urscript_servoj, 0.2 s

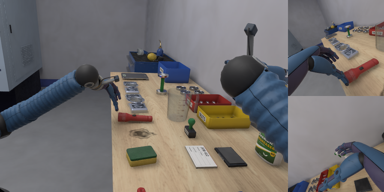R joints 69 62 -42 128 24 -76 153, 743 -309 352, 85 51 -8, 50 -85 -15, 116, tips 15 -27 139, 23 111 142, 6 111 142, -11 111 137. L joints 54 39 -38 124 19 -102 88, 738 212 94, 42 -22 -88, -75 -62 -20, 75, tips 15 4 142, 23 -87 143, 6 -87 142, -11 -87 137. Torso joints 306. Camera 67 -405 464, 77 54 -34, 59 -81 6
servoj([1.2073, 1.0743, -0.7341, 2.2361, 0.4226, -1.3236, 2.6688]) # right
rq_move(0) # right
set_thumb([0.015, -0.027, 0.139]) # right
set_index([0.023, 0.111, 0.142]) # right
set_middle([0.006, 0.111, 0.142]) # right
set_ring([-0.011, 0.111, 0.137]) # right
servoj([0.9449, 0.6855, -0.6686, 2.1596, 0.3330, -1.7750, 1.5332]) # left
rq_move(90) # left
set_thumb([0.015, 0.004, 0.142]) # left
set_index([0.023, -0.087, 0.143]) # left
set_middle([0.006, -0.087, 0.142]) # left
set_ring([-0.011, -0.087, 0.137]) # left
set_torso([0.306])

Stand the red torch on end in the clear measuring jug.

servoj([0.9372, 0.6594, -0.6707, 2.1517, 0.3121, -1.7889, 1.5670]) # left
rq_move(89) # left
set_ring([-0.010, -0.087, 0.137]) # left
